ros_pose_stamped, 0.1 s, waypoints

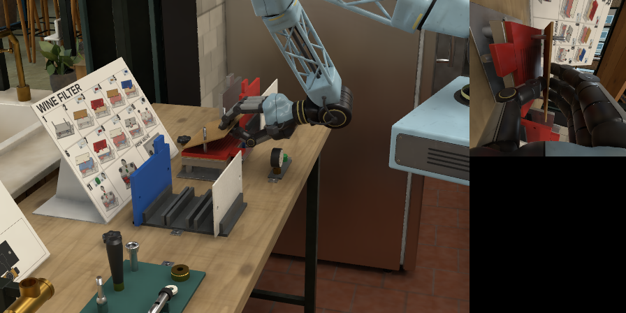R 714 -46 113, 92 29 -25, 24 8 97, 0, tips 0 -13 175, 30 8 178, 0 8 177, -30 7 178. Camera -209 1205 684, 54 -74 -39, -81 -58 -2
pose: {position: {x: 0.7139, y: -0.0458, z: 0.1129}, orientation: {x: 0.465, y: 0.640, z: 0.492, w: 0.362}}
gripper: {position: 0.0000}
thumb: {thumb_x: 0.0000, thumb_y: -0.0127, thumb_z: 0.1747}
index: {index_x: 0.0303, index_y: 0.0075, index_z: 0.1777}
middle: {middle_x: 0.0000, middle_y: 0.0077, middle_z: 0.1772}
ring: {ring_x: -0.0303, ring_y: 0.0075, ring_z: 0.1778}

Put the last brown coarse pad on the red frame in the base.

pose: {position: {x: 0.7145, y: -0.0449, z: 0.1108}, orientation: {x: 0.469, y: 0.644, z: 0.487, w: 0.358}}
thumb: {thumb_x: 0.0000, thumb_y: 0.0135, thumb_z: 0.1590}
index: {index_x: 0.0303, index_y: -0.0093, index_z: 0.1698}
middle: {middle_x: 0.0000, middle_y: -0.0062, middle_z: 0.1708}
ring: {ring_x: -0.0303, ring_y: -0.0095, ring_z: 0.1698}
